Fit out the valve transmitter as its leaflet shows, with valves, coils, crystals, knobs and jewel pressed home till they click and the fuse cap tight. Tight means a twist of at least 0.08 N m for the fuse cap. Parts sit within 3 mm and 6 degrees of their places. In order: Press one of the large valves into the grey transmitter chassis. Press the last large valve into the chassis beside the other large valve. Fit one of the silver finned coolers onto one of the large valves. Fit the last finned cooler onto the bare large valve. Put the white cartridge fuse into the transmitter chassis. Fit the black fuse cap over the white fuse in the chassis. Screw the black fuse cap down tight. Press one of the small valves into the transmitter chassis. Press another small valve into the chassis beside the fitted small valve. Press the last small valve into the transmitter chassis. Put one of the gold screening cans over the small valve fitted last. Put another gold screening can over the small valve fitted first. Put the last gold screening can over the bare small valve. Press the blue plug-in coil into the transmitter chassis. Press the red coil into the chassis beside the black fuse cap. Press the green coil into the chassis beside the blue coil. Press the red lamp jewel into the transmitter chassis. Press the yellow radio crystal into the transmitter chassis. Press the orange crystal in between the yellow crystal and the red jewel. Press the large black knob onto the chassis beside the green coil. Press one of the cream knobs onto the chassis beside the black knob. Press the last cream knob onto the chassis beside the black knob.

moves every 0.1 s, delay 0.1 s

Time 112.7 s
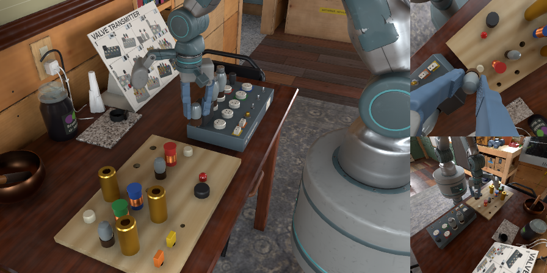C538 R496639459499600500405499470030e550504426

R537508538501468499500
R534516535501470499500
R524526524500480499500
R512531512501490500500
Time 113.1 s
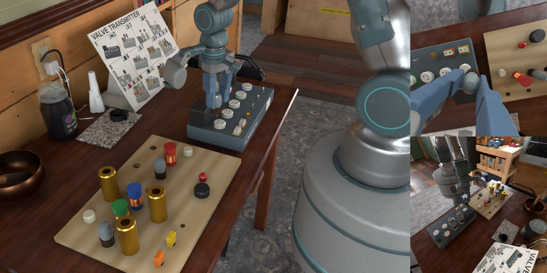C538 R511643474499600500426499432030e553506435

R504523503
R501509499501499500500
hold
hold
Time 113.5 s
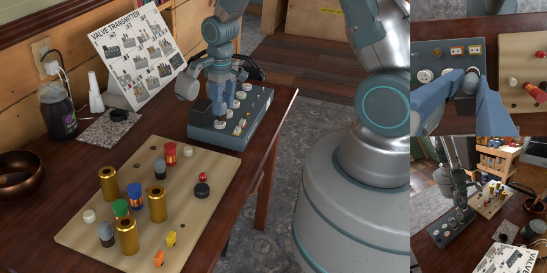C538 R512650476500600500430500429030e551508438

hold
hold
R500501499
hold
hold
R500500499
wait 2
R499501501
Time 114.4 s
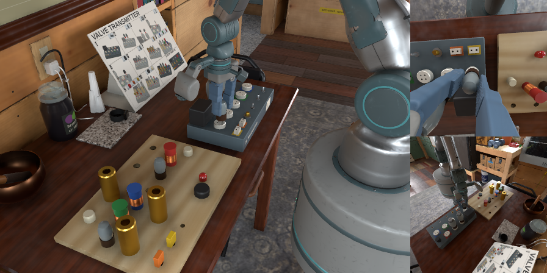C538 R512650476500600500430500429030e551508438

R497502503
R498502503
R500502501
hold
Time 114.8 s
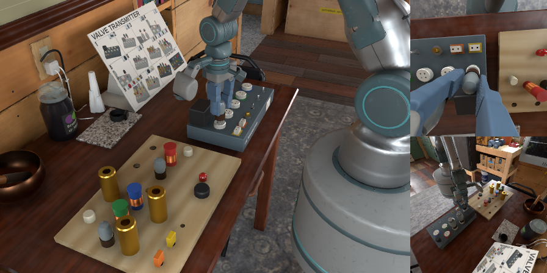C538 R511651477500600500430500429030e550509439

hold
hold
R500501500501500501500
hold
R500504500
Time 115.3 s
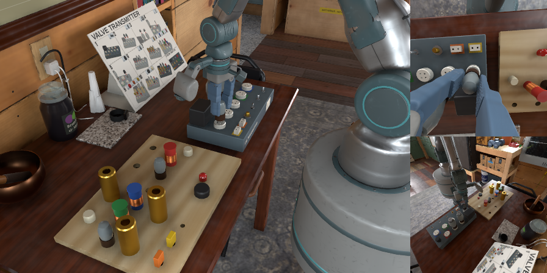C538 R511651477499600501430500429030e550509439

R500508500
R500511499
R501511499
R501507499
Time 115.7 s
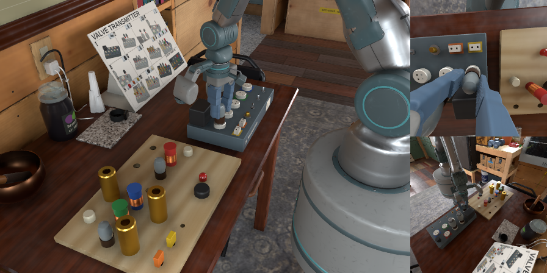C538 R511654477499600501430500429030e548511441

hold
hold
R500502499
R500500499500500500515
R499500499500500500507
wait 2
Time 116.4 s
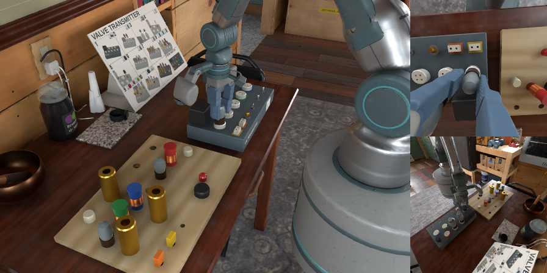C538 R511654477499600501430500429038e548511441

R501498499
R501486499
R500473497500499500500
R493461485500496500500
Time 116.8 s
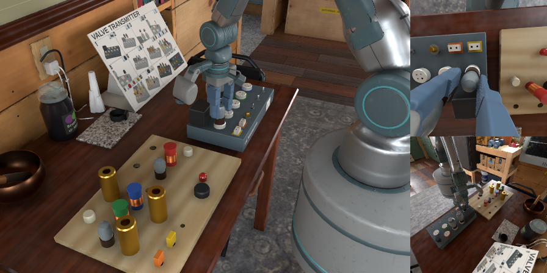C538 R511651477499600501430500429037e551508438

R484460470500491500500
R476472455500487500500
R471488445500484500505
R468501441500483499500
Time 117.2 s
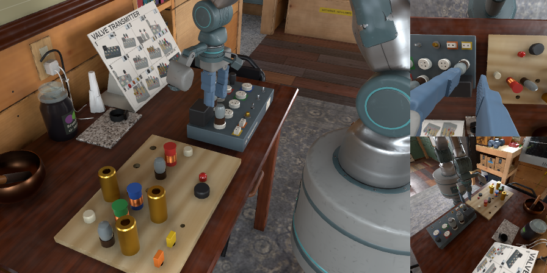C538 R503637464498600501440500420037e553501424

R467507441499482499500
R468508442499482500497
R469508442499482501500
R470508442499482501500
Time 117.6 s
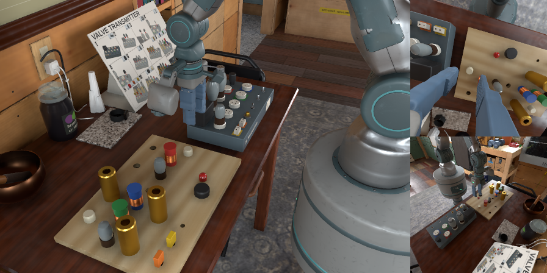C538 R490639441499600502462501407042e545503414

R470509442499482500500
R468508441499482500500
R467506439499482500500
R466505440499482500500
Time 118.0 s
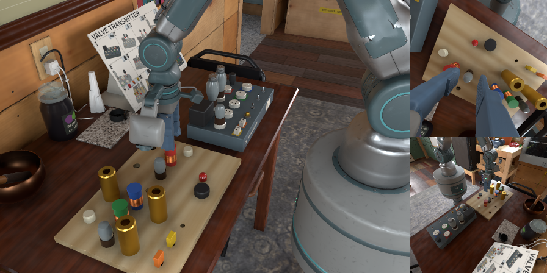C538 R476641417499600502487502401039e537506404

R466505442499482500500
R466507443498482501500
R467508444498482501500
R469508446499482500500
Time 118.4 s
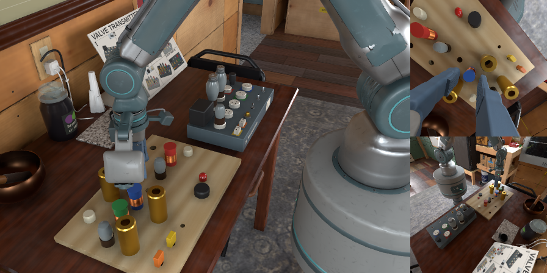C538 R462643393500600501512501401039e528513393

R471507449500484500500
R477511460499487501500
R483515473499491501500
R491512487499495501500
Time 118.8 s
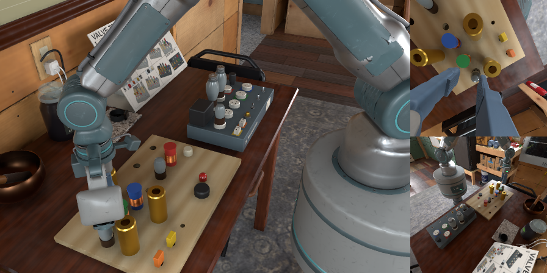C538 R451647375500600501533501406039e520521384

hold
hold
hold
hold
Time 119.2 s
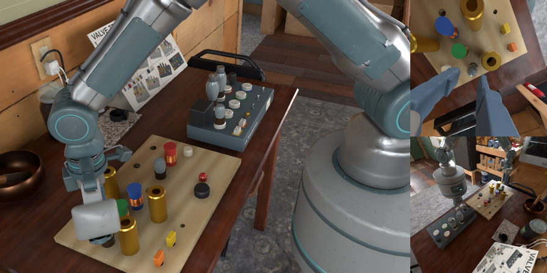C538 R449649372499600501535501406039e520522383

hold
hold
R502500501
hold
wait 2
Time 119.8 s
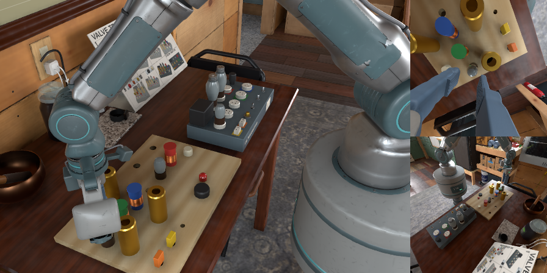C538 R449649373499600500535501406039e520522383

R502509500
R501517500
R501521501500500499500
R500518501
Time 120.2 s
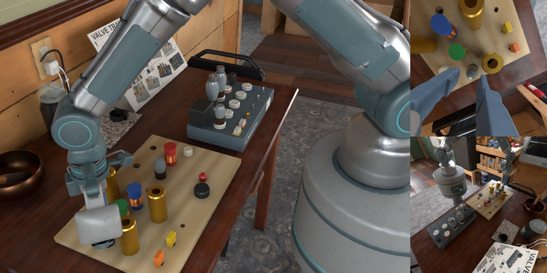C538 R449654373500600500535500406039e517525383

R500518501
R500517501
R501517501
R502516501
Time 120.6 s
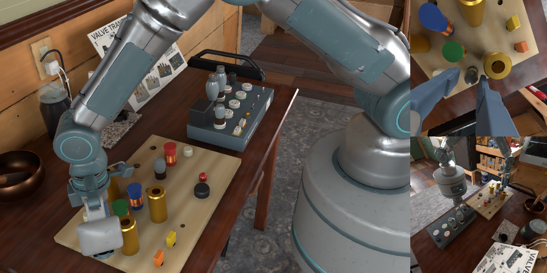C538 R449661373500600500535500406039e514529383

R502516501
R502514501
R500509501
R500504502
